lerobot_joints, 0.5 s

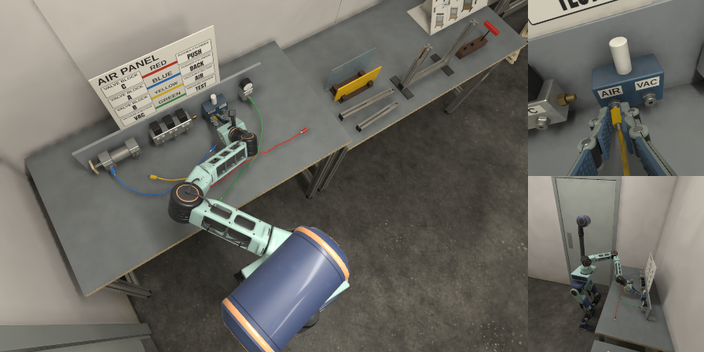R joints -42 81 -65 114 -25 -63 -104, 687 -57 70, 83 5 -56, 5 -100 0, 14. Torso joints 388. Base. Camera -42 223 1376, 30 -23 -93, -52 -85 4
{"j1.pos": -41.7, "j2.pos": 81.5, "j3.pos": -65.1, "j4.pos": 113.8, "j5.pos": -24.5, "j6.pos": -63.1, "j7.pos": -104.5, "grip.pos": 10, "t1.pos": 388.0, "forward.pos": 0.0, "left.pos": 0.0, "turn_left.pos": 0.0}

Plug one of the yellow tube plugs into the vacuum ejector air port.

{"j1.pos": -41.9, "j2.pos": 81.2, "j3.pos": -65.3, "j4.pos": 114.4, "j5.pos": -24.7, "j6.pos": -63.4, "j7.pos": -104.5, "grip.pos": 25, "t1.pos": 388.1, "forward.pos": -0.2, "left.pos": 0.0, "turn_left.pos": 0.0}
